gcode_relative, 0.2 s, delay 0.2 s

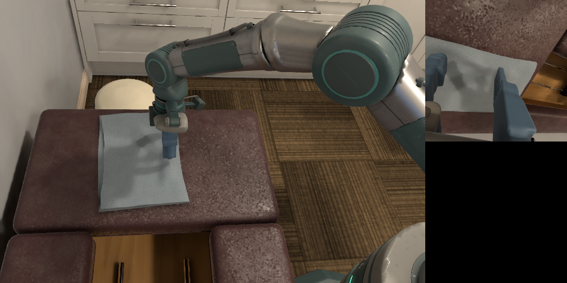R 680 94 55, -13 11 -99, -74 65 17, 84. Camera 327 482 786, 32 -53 -79, -77 -63 11

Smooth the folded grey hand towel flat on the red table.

G91 G1 X13.3 Y-11.5 Z-0.5
